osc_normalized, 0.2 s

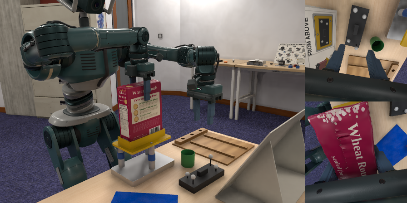R 349 -2 1032, 0 0 -100, 100 -6 0, 59. L 565 79 967, 0 0 -100, -99 12 0, 45. Base. Camera 992 -625 1249, -66 70 -26, 73 68 -3

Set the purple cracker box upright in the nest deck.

[0.001, 0.000, -0.029, 0.000, 0.000, 0.000, 0.01, 0.000, 0.000, 0.000, 0.000, 0.000, 0.000, 0.19, 0.000, 0.000, 0.000]
